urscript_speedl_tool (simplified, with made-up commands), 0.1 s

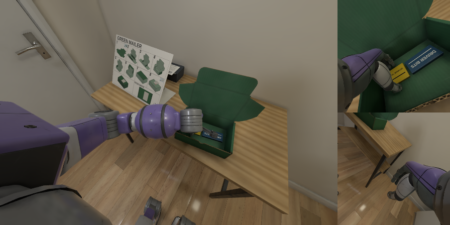R 413 454 -249, 0 100 0, 26 0 97, 31, tips 15 24 124, 20 70 126, 4 69 125, -12 70 122. L 125 487 286, 0 100 0, -40 0 -92, 63, tips 15 -8 124, 21 -85 126, 4 -86 125, -13 -86 121. Base. Head 25 52. Camera 1305, 0 79 62, 100 0 0

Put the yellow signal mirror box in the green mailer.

right: speedl(in_tool([0.030, 0.137, -0.030, 0.00, 0.00, -0.52]), a=5)
right: rq_move(172)
right: set_thumb([0.000, 0.000, 0.000])
right: set_index([0.000, 0.000, 0.000])
right: set_middle([0.000, 0.000, 0.000])
right: set_ring([0.000, 0.000, 0.000])
left: speedl(in_tool([0.000, 0.000, -0.040, 0.00, 0.00, 0.00]), a=5)
left: rq_move(88)
left: set_thumb([0.000, 0.000, 0.000])
left: set_index([0.000, 0.000, 0.000])
left: set_middle([0.000, 0.000, 0.000])
left: set_ring([0.000, 0.000, 0.000])
set_base([0.000, 0.000, 0.00])
set_head([0.00, 0.00])
